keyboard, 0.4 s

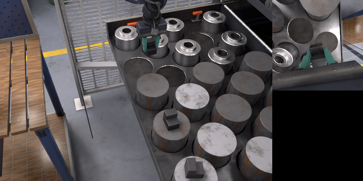R 62 674 833, 0 100 0, -96 0 -29, 40. Camera 801, 0 75 66, 100 0 0

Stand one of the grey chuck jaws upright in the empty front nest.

> a5 f25 w9 x40
